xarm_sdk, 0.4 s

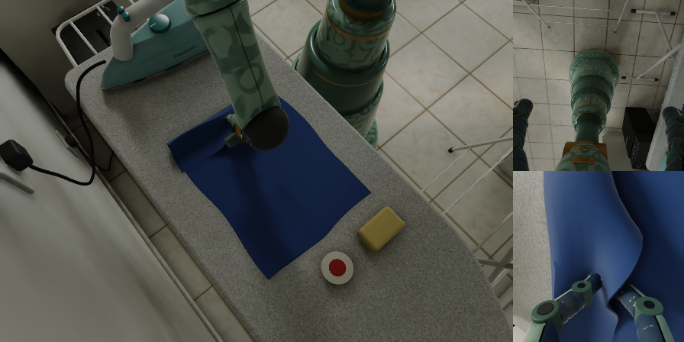R 116 -478 906, -50 4 -87, 87 6 -50, 0, tips 0 -2 97, 0 4 98. L 357 -25 1234, 0 0 -100, 0 -100 0, 83, tips 0 50 96, 0 -49 97. Camera 383 -651 1533, -27 23 -94, 63 77 1
right.set_servo_cartesian([116.2, -478.2, 905.9, -150.1, -3.4, 91.9])
right.set_gripper_position(0)
right.move_thumb(0.0, -2.3, 96.7)
right.move_index(0.0, 4.0, 98.0)
left.set_servo_cartesian([357.4, -25.4, 1233.6, -179.9, 0.1, 0.0])
left.set_gripper_position(850)
left.move_thumb(0.0, 49.7, 96.4)
left.move_index(0.0, -49.3, 96.7)

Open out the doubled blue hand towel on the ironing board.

right.set_servo_cartesian([103.7, -478.0, 908.3, -150.1, -3.4, 91.9])
right.set_gripper_position(316)
right.move_thumb(0.0, -22.3, 95.7)
right.move_index(0.0, 21.8, 96.3)
left.set_servo_cartesian([357.4, -25.3, 1233.6, -179.8, 0.1, 0.0])
